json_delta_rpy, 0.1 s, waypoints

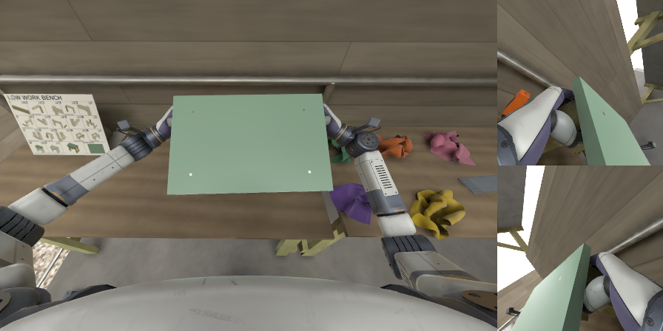R 599 -167 342, -2 100 0, 94 2 35, 54, tips 15 15 125, 21 83 127, 2 85 130, -12 95 122, -28 99 105. L 596 165 338, 1 -100 0, -94 -1 -34, 50, tips 11 -14 125, 28 -78 126, 4 -81 125, -12 -96 121, -28 -97 106. Base. Head 0 52. Camera 126 0 674, 62 0 -79, 0 -100 0

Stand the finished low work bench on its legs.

{"right": {"position": {"x": 21.0, "y": 0.7, "z": -2.9}, "rotation": {"roll": 0.1, "pitch": 0.1, "yaw": -0.4}, "grip": 0.41, "thumb": {"thumb_x": 7.8, "thumb_y": 44.7, "thumb_z": -14.3}, "index": {"index_x": 0.1, "index_y": -14.4, "index_z": -1.7}, "middle": {"middle_x": 1.2, "middle_y": -16.7, "middle_z": -2.6}, "ring": {"ring_x": -0.1, "ring_y": 0.7, "ring_z": -0.1}, "little": {"little_x": 0.8, "little_y": -2.4, "little_z": 1.1}}, "left": {"position": {"x": 19.4, "y": -0.6, "z": -2.6}, "rotation": {"roll": -0.2, "pitch": -0.6, "yaw": 0.1}, "grip": 0.36, "thumb": {"thumb_x": 9.2, "thumb_y": -48.6, "thumb_z": -16.1}, "index": {"index_x": -4.1, "index_y": 19.6, "index_z": -4.2}, "middle": {"middle_x": 0.5, "middle_y": 19.6, "middle_z": -4.8}, "ring": {"ring_x": -0.1, "ring_y": 0.7, "ring_z": 0.0}, "little": {"little_x": -0.5, "little_y": 0.7, "little_z": 0.1}}, "base": {"forward": 0.0, "left": 0.2, "turn_left": 0.0}, "head": {"pan": -0.1, "tilt": 0.0}}
